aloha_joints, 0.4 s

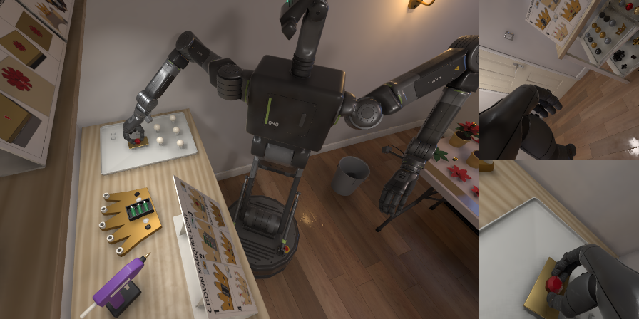R joints 89 131 -129 96 63 -17 32, 64 -688 33, -2 3 -100, 69 -72 -4, 24, tips 15 27 124, 24 66 125, 6 64 125, -10 41 57, -21 40 52. L joints 39 138 -113 139 57 26 -30, 113 433 163, 36 27 -89, -77 63 -11, 60, tips 15 -9 124, 21 -84 125, 4 -84 125, -12 -85 122, -27 -84 111. Torso joints 373. Base. Camera 720 31 896, -63 -18 -75, -33 94 5
[0.683, 2.417, -1.979, 2.427, 0.998, 0.449, -0.518, 0.63, 0.015, -0.009, 0.124, 0.021, -0.084, 0.125, 0.004, -0.084, 0.125, -0.012, -0.085, 0.122, -0.027, -0.084, 0.111, 1.547, 2.281, -2.248, 1.669, 1.101, -0.303, 0.565, 0.24, 0.015, 0.027, 0.124, 0.024, 0.066, 0.125, 0.006, 0.064, 0.125, -0.010, 0.041, 0.057, -0.021, 0.040, 0.052, 0.373, 0.000, 0.000, 0.000]

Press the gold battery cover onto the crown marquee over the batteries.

[0.690, 2.413, -1.983, 2.426, 1.001, 0.443, -0.524, 0.63, 0.015, -0.009, 0.124, 0.021, -0.084, 0.126, 0.004, -0.084, 0.125, -0.012, -0.086, 0.122, -0.028, -0.087, 0.109, 1.508, 2.272, -2.044, 1.824, 1.050, -0.523, 0.674, 0.09, 0.016, 0.036, 0.122, 0.023, 0.061, 0.124, 0.006, 0.060, 0.123, -0.010, 0.042, 0.056, -0.021, 0.041, 0.051, 0.375, 0.000, 0.000, 0.000]
